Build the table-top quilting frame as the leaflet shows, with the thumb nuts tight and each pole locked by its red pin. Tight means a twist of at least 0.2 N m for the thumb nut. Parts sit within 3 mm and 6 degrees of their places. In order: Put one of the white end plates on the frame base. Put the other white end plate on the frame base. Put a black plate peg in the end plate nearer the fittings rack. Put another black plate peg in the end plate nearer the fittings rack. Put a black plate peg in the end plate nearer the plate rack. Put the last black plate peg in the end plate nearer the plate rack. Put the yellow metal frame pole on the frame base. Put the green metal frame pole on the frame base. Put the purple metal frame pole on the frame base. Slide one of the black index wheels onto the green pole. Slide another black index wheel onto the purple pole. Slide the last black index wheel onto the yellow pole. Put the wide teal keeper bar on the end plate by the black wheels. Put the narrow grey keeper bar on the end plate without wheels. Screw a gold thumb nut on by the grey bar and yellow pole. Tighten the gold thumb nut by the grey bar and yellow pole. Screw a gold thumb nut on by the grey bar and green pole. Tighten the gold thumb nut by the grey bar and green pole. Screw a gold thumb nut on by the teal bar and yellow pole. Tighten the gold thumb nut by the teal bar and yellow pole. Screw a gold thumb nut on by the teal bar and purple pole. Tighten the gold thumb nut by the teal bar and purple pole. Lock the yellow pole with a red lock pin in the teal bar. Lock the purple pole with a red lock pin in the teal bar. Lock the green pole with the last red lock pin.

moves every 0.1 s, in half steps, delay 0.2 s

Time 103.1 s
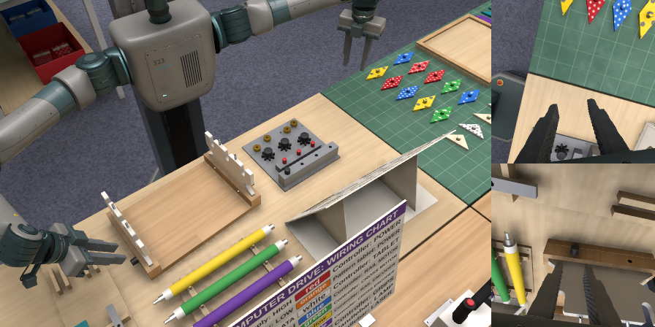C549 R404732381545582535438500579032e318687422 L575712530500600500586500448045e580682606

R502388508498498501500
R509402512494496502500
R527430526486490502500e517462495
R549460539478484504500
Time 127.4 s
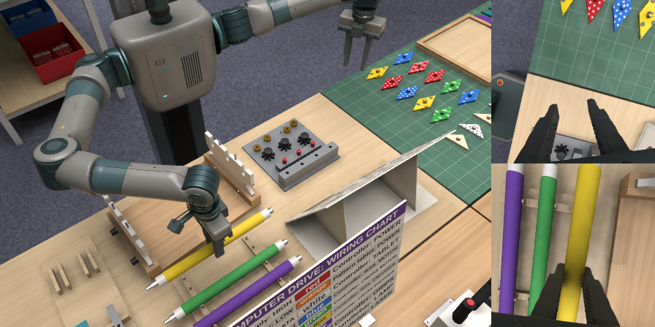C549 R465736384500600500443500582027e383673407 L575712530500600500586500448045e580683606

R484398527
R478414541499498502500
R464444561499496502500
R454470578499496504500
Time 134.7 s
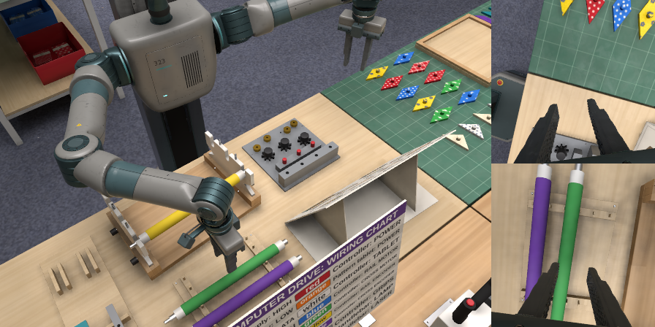C549 R472737373500600501443499582044e394673409 L575712531500600500586500448045e580682606

R500560494499500498495
R499558498
R498556501
R500546500e510520499
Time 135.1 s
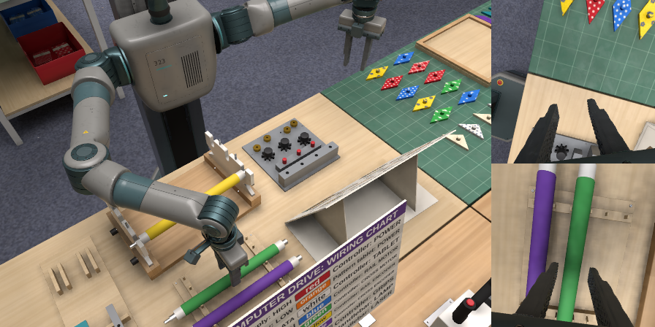C549 R473748370500600500443500582042e397680408 L575712531500600500586500448045e580682606

R501534502
R499520502
hold
hold
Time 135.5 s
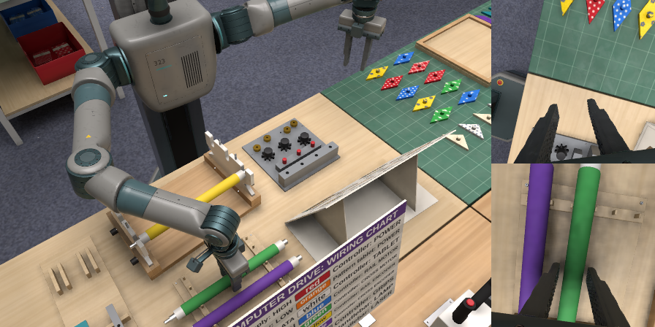C549 R474756370500600500443500582042e397684408 L575712531500600500586500448045e580682606

hold
hold
R498498501500500500460
R498498501500500500460
R498498501500500500460
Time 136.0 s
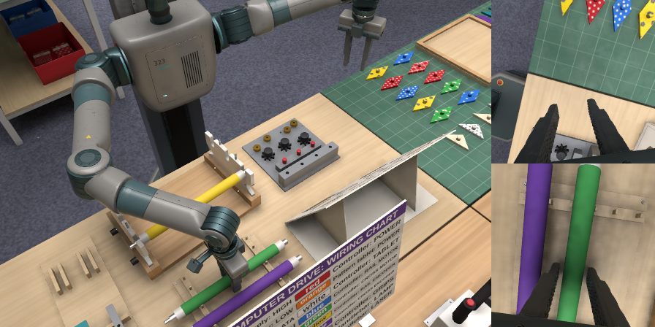C549 R474757371500600500443500582042e397684408 L575712531500600500586500448045e580682606

hold
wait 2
R496484501
R496470501
R496454501
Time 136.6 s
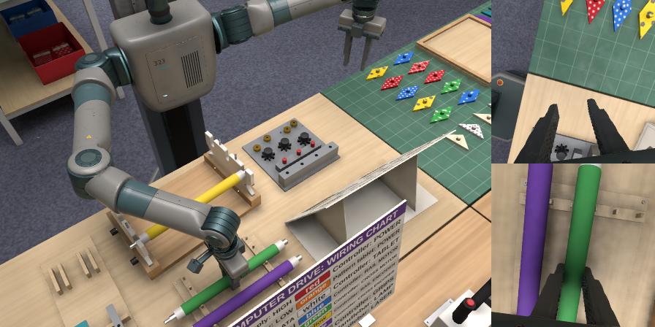C549 R474757370500600500443500582027e397684408 L575712531500600500586500448045e580682606

R497446503
R499440502
R499436504
R498432507
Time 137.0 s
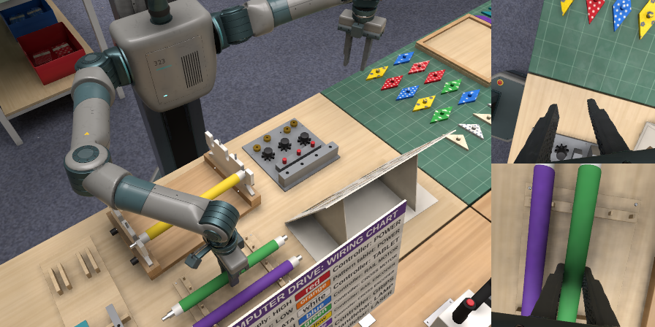C549 R474750370500600500443500582027e397681408 L575712531500600500586500448045e580682606

R496426507
R492414510500498500500
R491402513
R489390515501498502500
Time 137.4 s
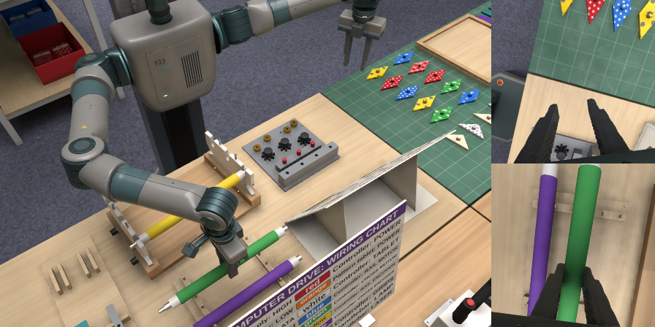C549 R474739371500600500443500582027e397676409 L575712531500600500586500448045e580682606

R487386520501498502500
R479400530499496502500
R468420545
R454450568
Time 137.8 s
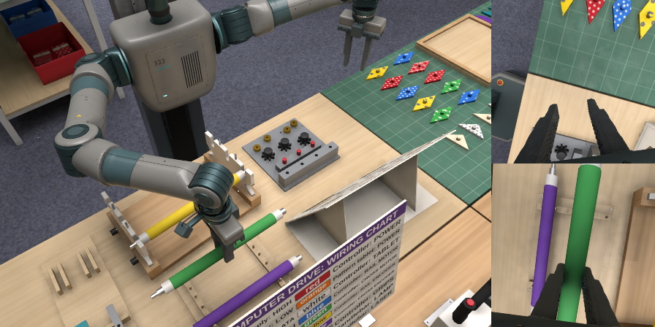C549 R472722374500600500442500582027e396667411 L575712531500600500586500448045e580682606

R442472585
R434490596
R431496601502498501500
R430498603
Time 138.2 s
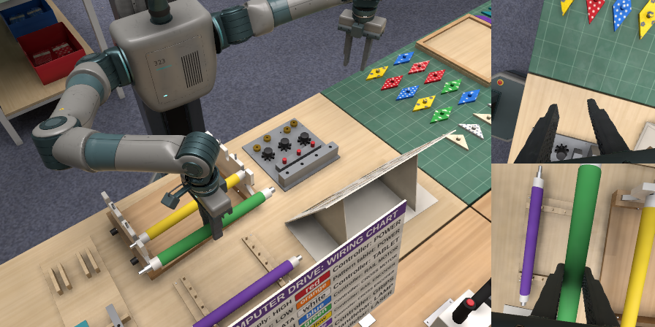C549 R465714384499600498441501581027e387660411 L575712531500600500586500448045e580682606

R430498603501498502500
R432498602501498502500
R433498602e438488508
R435498600502498501500
